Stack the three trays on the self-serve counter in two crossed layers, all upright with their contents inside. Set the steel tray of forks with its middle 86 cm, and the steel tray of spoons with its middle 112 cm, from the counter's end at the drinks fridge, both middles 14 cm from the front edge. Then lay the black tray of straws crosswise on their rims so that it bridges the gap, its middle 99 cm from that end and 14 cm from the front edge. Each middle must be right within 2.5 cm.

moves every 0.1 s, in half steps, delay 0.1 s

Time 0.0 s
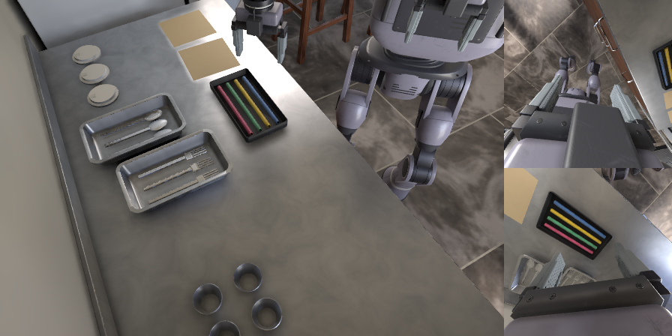C556 R499646429500600500595500470094e496590501 L590624409500600500404500530094e657592393

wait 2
R493500502500504500500
R486500504497512500500
R476498507494522501500
R468498510494528501500
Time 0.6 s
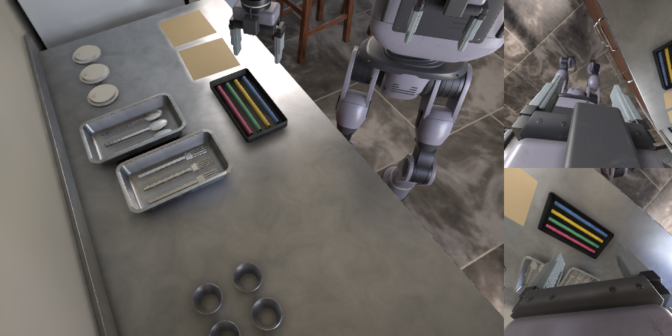C556 R497646430500600499593499464094e496590502 L590624409500600500404500530094e657592393

R460502514494536498500
R453504516493542496500
R449508518493548496500
R448514519491554495500
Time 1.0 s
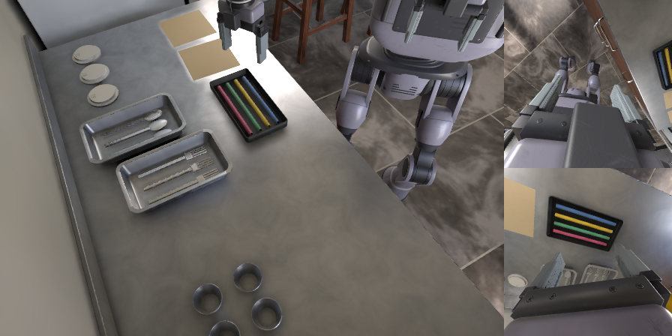C556 R488647433501600494580495440094e494595507 L590624409500600500404500530094e657592393

R449520518492560494500e488552527
R450526516492562491500e488558521
R454534511493562489500e489560514
R461540504495562488500e489564507
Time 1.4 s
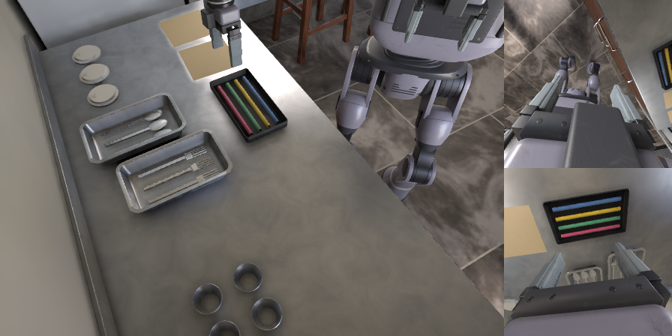C556 R476652437503599487545487411094e492606513 L590624409500600500404500530094e657592393

R467546496497562485500e488568495
R473548486499562486500e487564481
R482550475501560486500e489564473
R491548464503558487500e488560461
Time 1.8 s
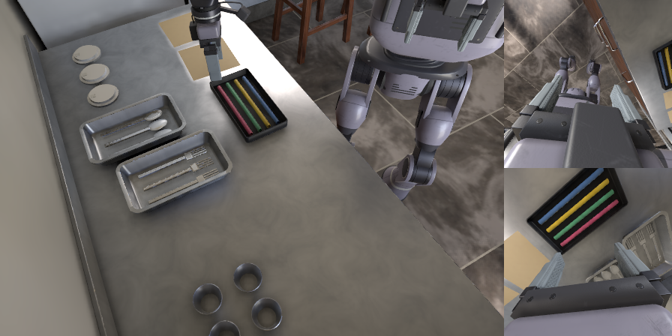C556 R470662435506598483499483401094e489620512 L590624409500600500404500530094e657592393

R498542452505554488500e491552451
R504532441505550491500e493540442
R511524436505548494500e495532437
R514516433504546498500e498522433
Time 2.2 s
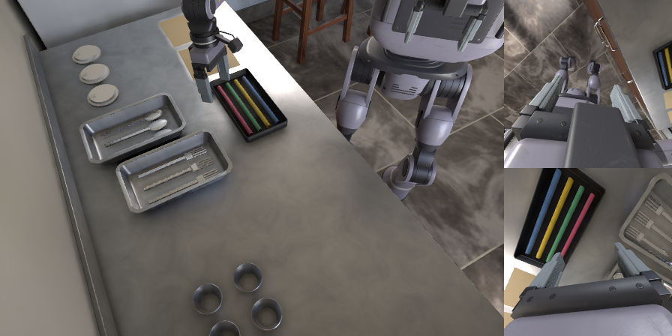C556 R470670424508598484459489409094e487632501 L590624409500600500404500530094e657592393

R516506430504542501500e500512430
R516496430505540504500e503504430
R515488432504536508500e505494431
R515482437502534510500e507488435
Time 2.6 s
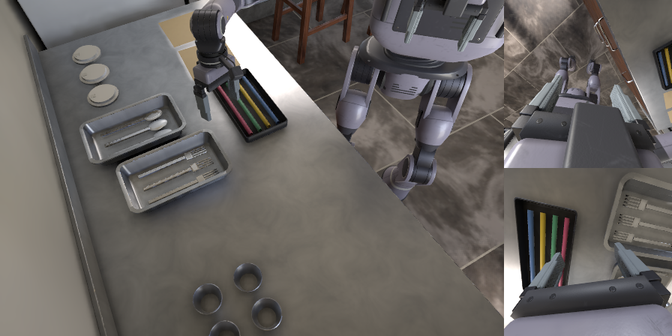C556 R474671409501599487433491426094e488635486 L590624409500600500404500530094e657592393

R513474443501532511500e509484442
R511470449500528513500e511484446
R510470454499524514500e510478456
R508472462497520513500e508476465
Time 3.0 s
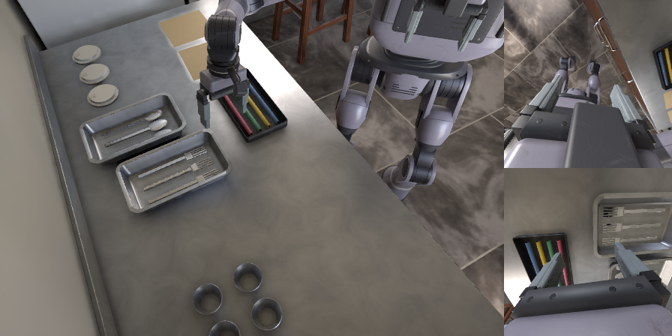C556 R476666397490599489419485443094e490632473 L590624409500600500404500530094e657592393

R507472469498518512500e509480474
R505476478498514509500e508484475
R503484484496510507500
R502492491
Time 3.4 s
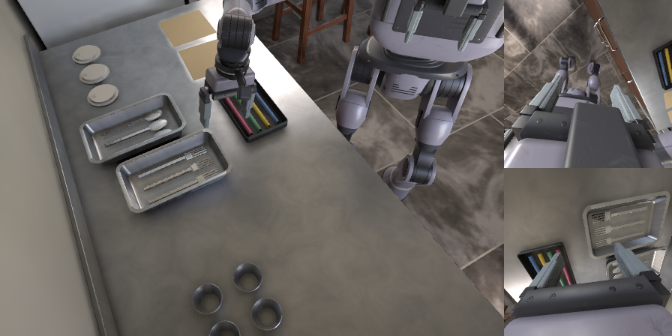C556 R477660391480597489414477453094e492628466 L590624409500600500404500530094e657592393

R501496496
R498498499500500500500
R500500500
hold
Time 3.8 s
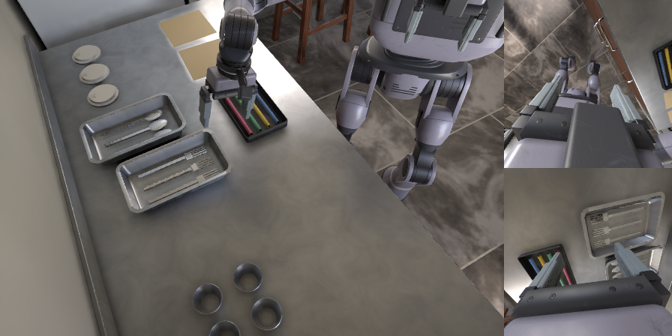C556 R478659390479597489414476455094e492627465 L590624409500600500404500530094e657592393

R500502500500500500460
R497510500500500500460
R496522499500500500460
R491536498
R488544498500500500460
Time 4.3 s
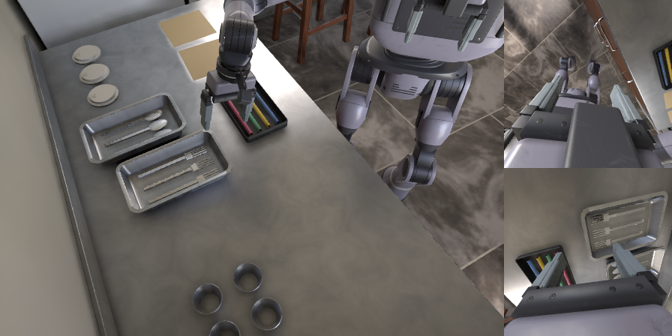C556 R477662390479597488414476455074e492628465 L590624409500600500404500530094e657592393

R487554497500500500468
R487560497
R485562496
R485558496
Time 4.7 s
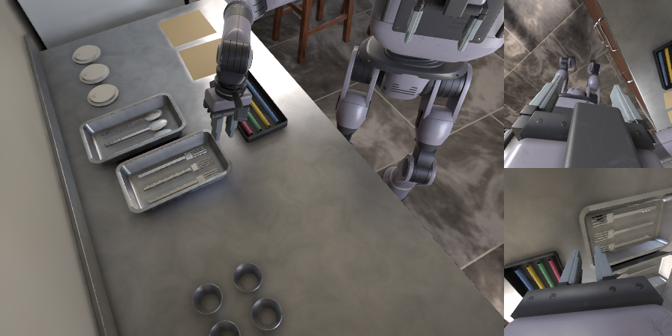C556 R474675389479597489414476455026e492632466 L590624409500600500404500530094e657592393

R488554495
R488548495
R491542495
R493536496
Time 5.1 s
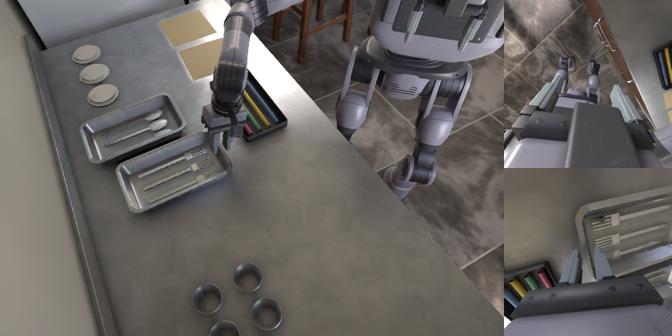C556 R471686388479597489414476455026e492636466 L590624409500600500404500530094e657592393

R494530495
R495526496
R497516500
hold
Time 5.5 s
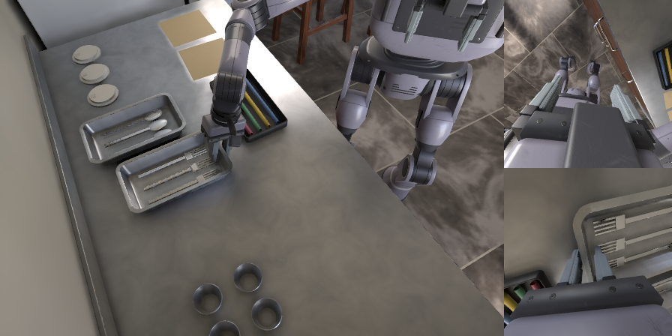C556 R470692388479597489414476455026e493638465 L590624409500600500404500530094e657592393

hold
R500498500500500500474
hold
hold
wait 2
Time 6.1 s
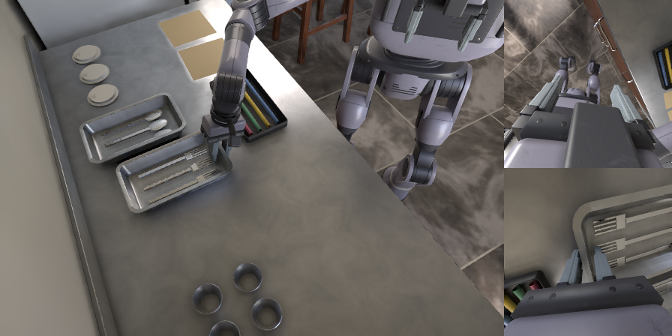C556 R470692388479597489414476455026e493638465 L590624409500600500404500530094e657592393

hold
R501500498
R500488497499500502500
R498474499498500506500
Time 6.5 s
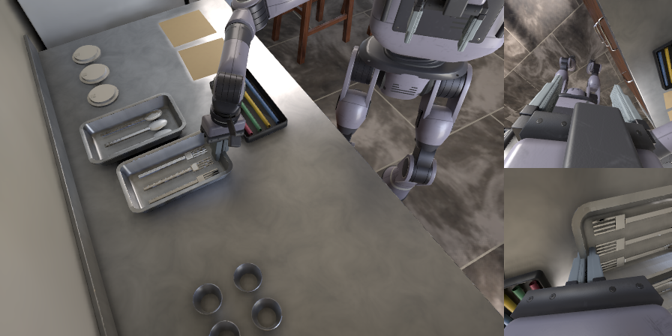C556 R470692388479597489414476455008e493638465 L590624409500600500404500530094e657592393

R501454498494500511500
R506442499493500512500
R518440500494500511500
R526452500
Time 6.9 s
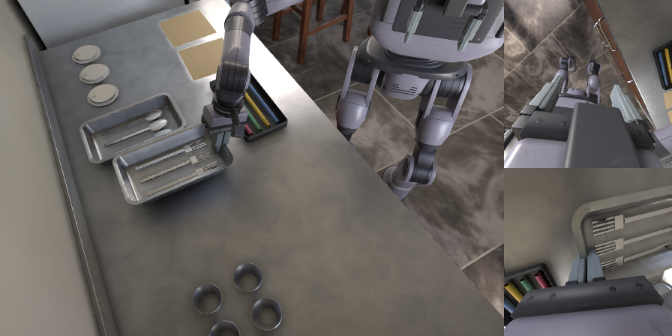C556 R471683388474596486416470455008e492636467 L590624409500600500404500530094e657592393

R520474501
hold
R500496500
hold
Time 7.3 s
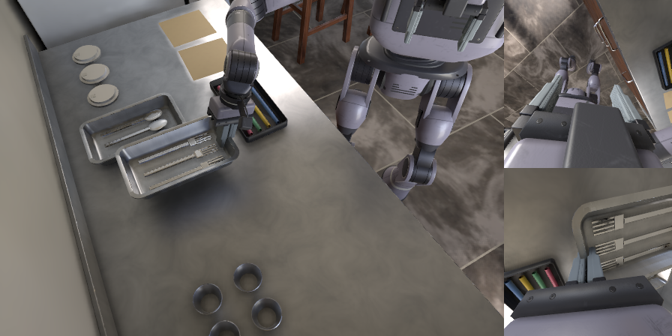C556 R475679388473595486416470455008e492634467 L590624409500600500404500530094e657592393

R501496498498500506500
hold
R516498500 L510500500
R546496501 L530500501e532486495
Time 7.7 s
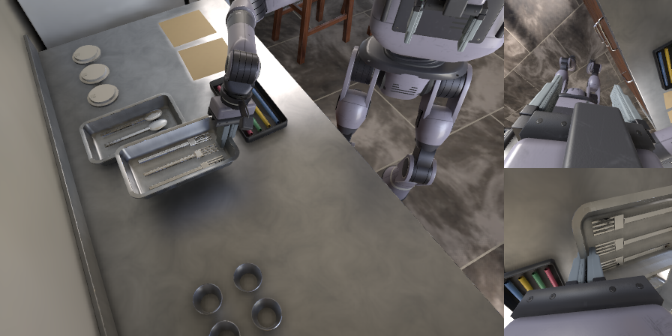C556 R475679388472595486416469456008e492634467 L590624409500600500404500530094e657592393

R578496502497498503500 L551500501e557472497
R601494503 L567498504e572470497
R608496504499498502500 L571498505e572484495
R614498503500498500500 L570500503e566496492
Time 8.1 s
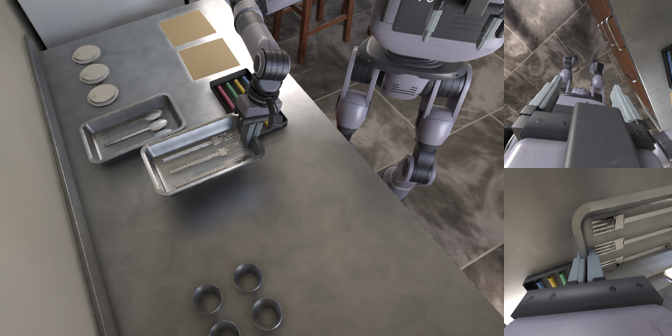C556 R493678388472595485416468455008e492635467 L601624410500600500404500530094e667587393

R614498503 L561500501
R614498503 L551498504
R611498504500498500500 L537500502
R614500503e528504450 L517500501
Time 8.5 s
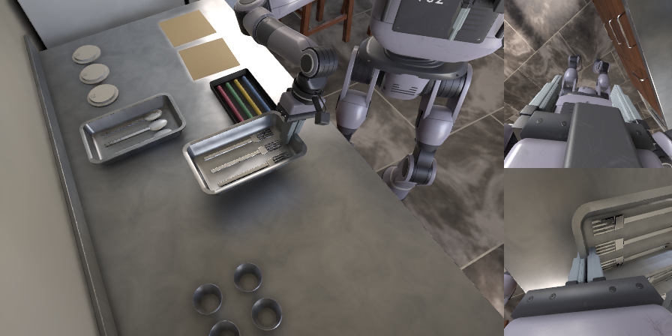C556 R517678389473595486416470455008e495637460 L613624410499600500404500530094e680587391

R614500503e530484445
R611500501499498502500e534474443
R602508502e537476445
R590526501500498500500e535486454
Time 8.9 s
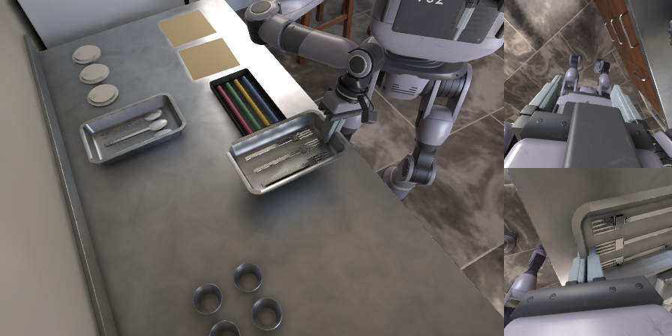C556 R542679390475596486416471454008e502636448 L615624410500600500404500530094e682588391

R566540502500500500500e525500469
R537546502500500500500e514514486
R517544501500500500500
R506536499
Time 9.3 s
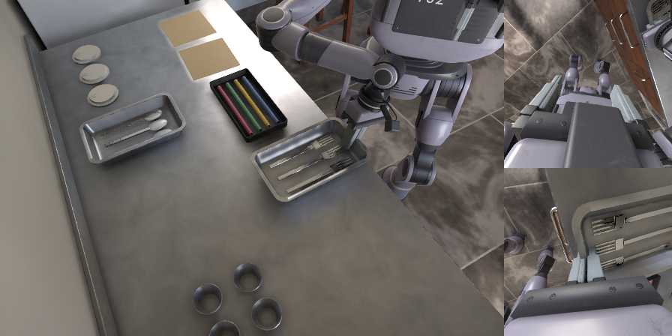C556 R554689391477596487416474453008e509636441 L615624410500600500404500530094e682588391

R500522500
hold
hold
hold
R500498500
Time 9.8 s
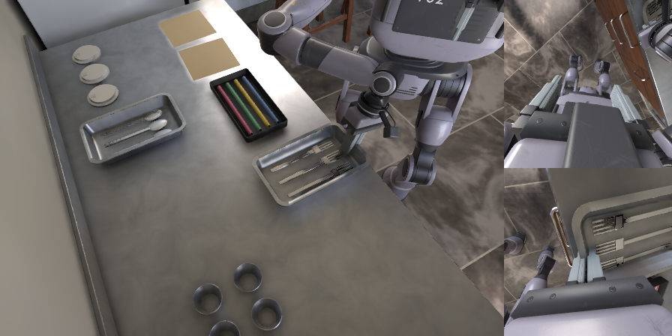C556 R554692391477596487416473453008e509638441 L615624410500600500404500530094e682588391

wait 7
R500500500500500500525
hold
hold
hold
hold
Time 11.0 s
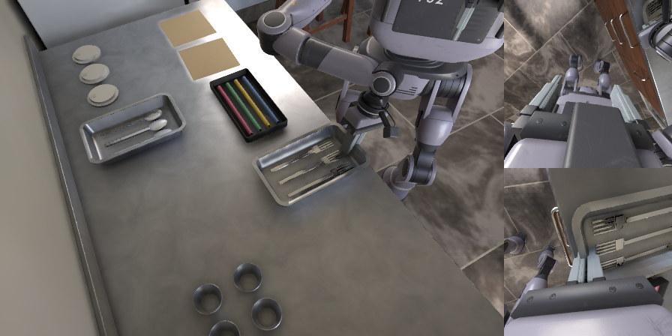C556 R554692391477596488416474453010e509638441 L615624410500600500404500530094e682588391

hold
R502496501
R506478502500500497500
R511454506498498496500
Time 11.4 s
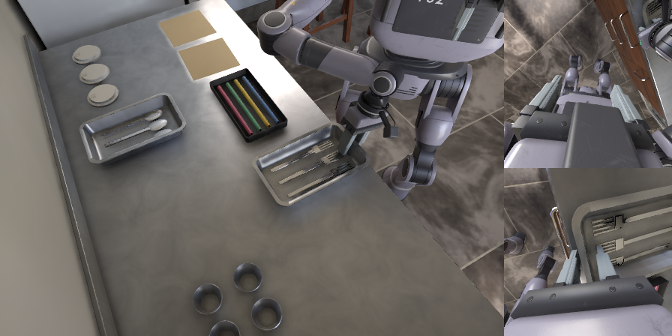C556 R554692391477596487416473453033e509638441 L615624410500600500404500530094e682588391

R504430514495498496500
R488418521494498498500e479450516
R453432529496498499500e456446544 L500500500
R421458533497498497494e438464576
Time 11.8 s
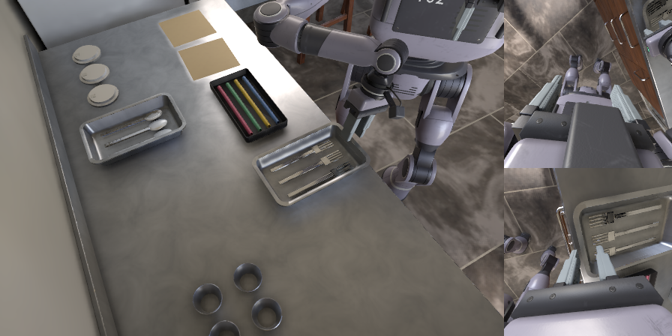C556 R554678393479597484416474453033e507631443 L615624410500600500404500530094e682588391

R401482535497496495500
R395492533495496496500
R395498533496498499504
R396500531496498499500
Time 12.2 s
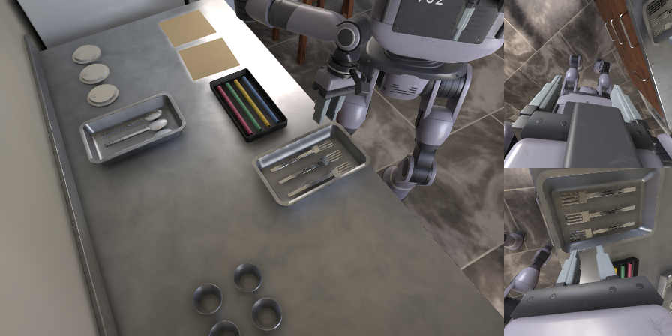C556 R535672400483597480416475452027e493627462 L615624410500600500404500530094e682588391

R395500533495496496500
R395500533495498496500
R394498531496498499500
R396498531496496499500
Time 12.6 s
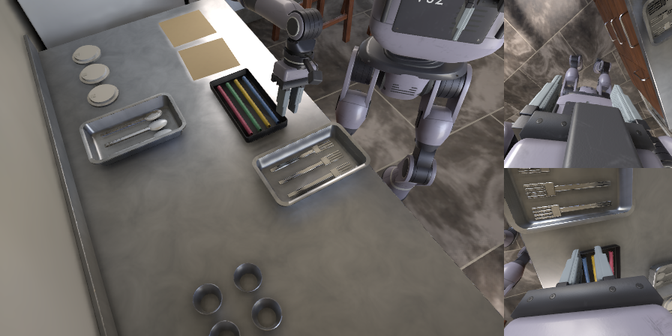C556 R512672407486596476416476451027e487627484 L615624410500600500404500530094e682588391

R395500533495496496500
R395500533495498496500
R395500533495498496500
R396498531496498499500
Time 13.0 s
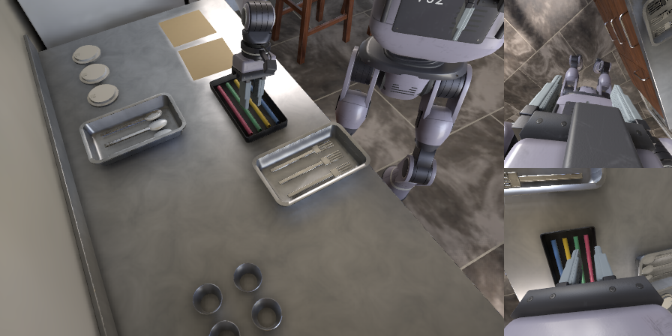C556 R489672414489596473417476450027e487626501 L615624410500600500404500530094e682588391

R395498530496498499500
R394500531495496496500
R395500533495496496500
R396498531494498498500
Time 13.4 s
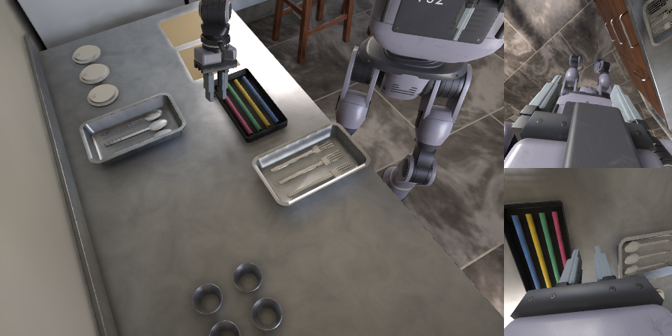C556 R466672421492595469417476449027e488625508 L615624410500600500404500530094e682588391

R406500529496498499500
R414500525496496499500
R428500521497496497500
R441500518
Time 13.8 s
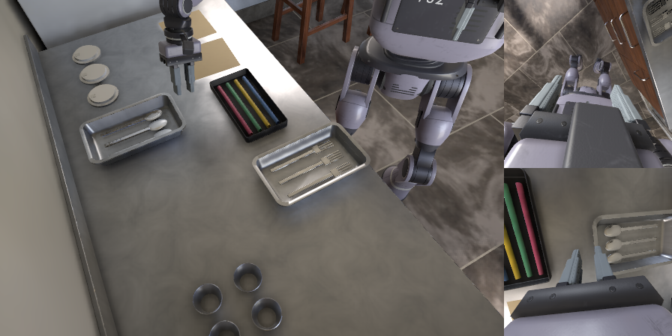C556 R445672427494594465418476449027e488625507 L615624410500600500404500530094e682588391

R465500510497500500500
hold
hold
hold
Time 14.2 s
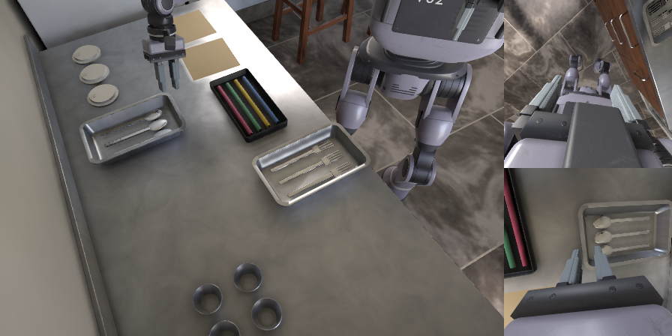C556 R437672430495593464418476448027e487626504 L615624410500600500404500530094e682588391

R505520491
R508540484
R508554478e497504487
R503558477e494504482
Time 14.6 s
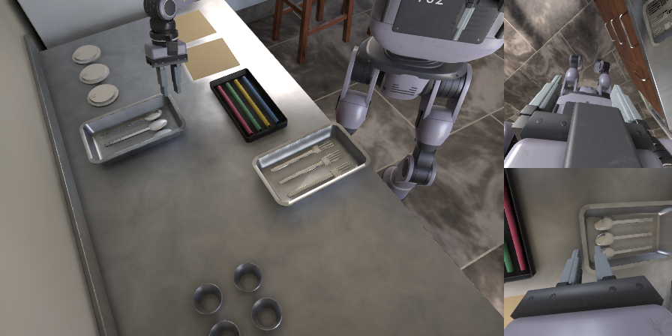C556 R438676428495593464418476448027e487627503 L615624410500600500404500530094e682588391

R501556480500502500500
R500546482
R499536486
R499526489
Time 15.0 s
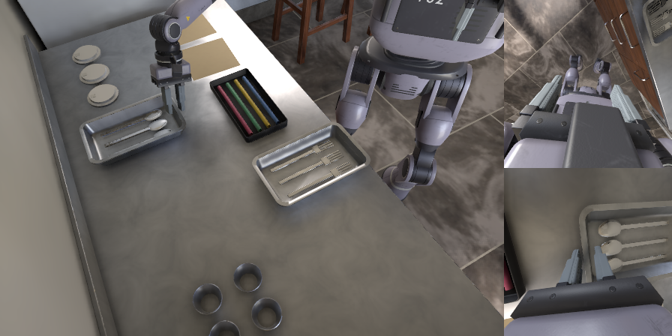C556 R438687424495593464418476449027e487628499 L615624410500600500404500530094e682588391

R499516494
hold
hold
R500498500500500500474
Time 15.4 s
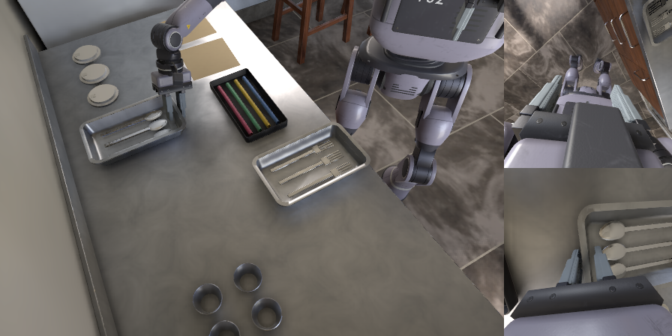C556 R438691422495593464418476449027e487629497 L615624410500600500404500530094e682588391

hold
hold
hold
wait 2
R500498500
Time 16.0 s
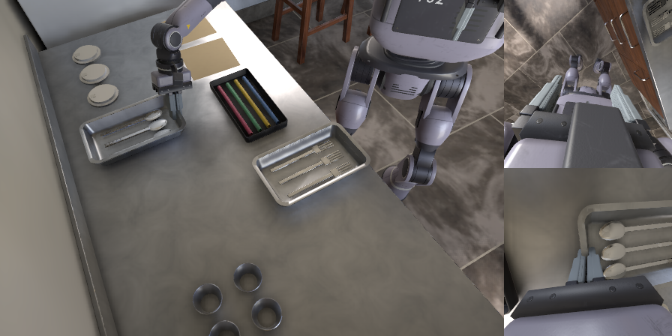C556 R438691422495593464418476449007e487629497 L615624410500600500404500530094e682588391

R500484500499500502500
R500466500498500506500
R501444498495500509500
R504430493493500512500
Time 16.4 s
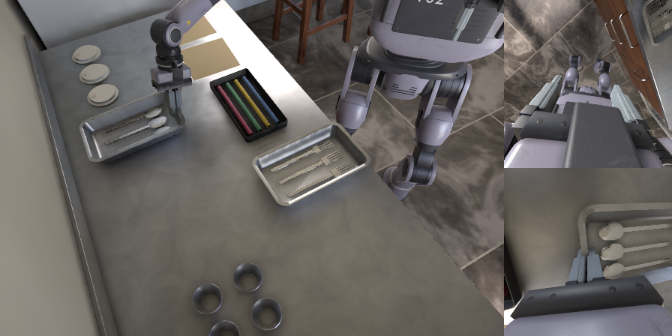C556 R438687423493593464418475449007e487629498 L614624410500600500404500530094e682588391

R513432487493500512500
R523448485
R517470488
hold
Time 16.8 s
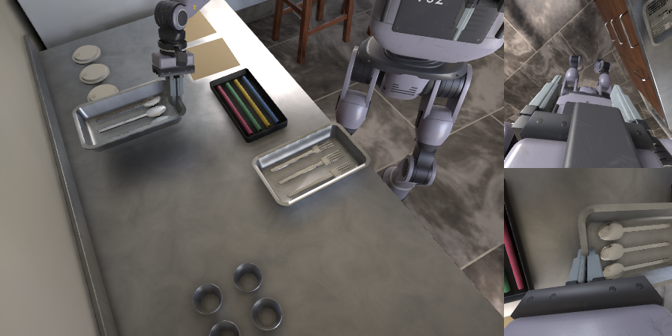C556 R442675420489592461419469450007e487626502 L615624410500600500404500530094e682588391

hold
hold
R528496482
R559496463496500505500
R580496450496498505500
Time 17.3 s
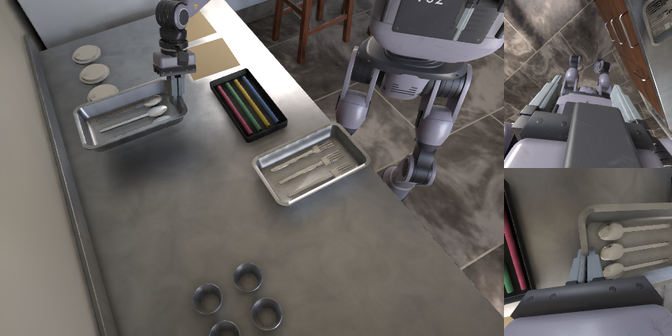C556 R444675418489592461419470450007e487626502 L614624410500600500404500530094e682588391

R587496448
R593496444
R594496443499498502500
R594496443e498498459
